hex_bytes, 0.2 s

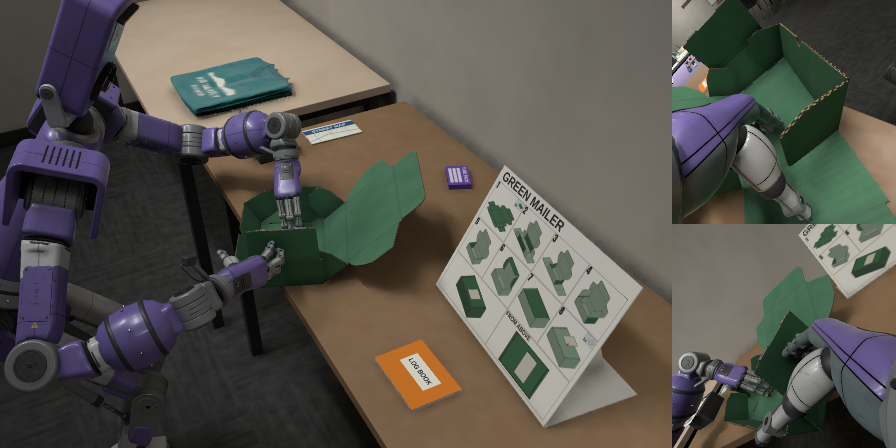R -243 913 1233, -11 21 97, 99 1 11, 96, tips 15 -12 123, 21 96 127, 4 107 125, -13 107 122. L -186 1020 1513, 5 100 2, -4 -2 100, 96, tips 15 12 123, 21 -106 124, 4 -106 126, -13 -107 121. Base. Camera 1818, -4 57 82, 100 7 0

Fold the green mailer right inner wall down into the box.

84480F8977FD7137FA0008008008008038187F2800800800800800800800800800800800800000800800800800800800800800800800800800800800800
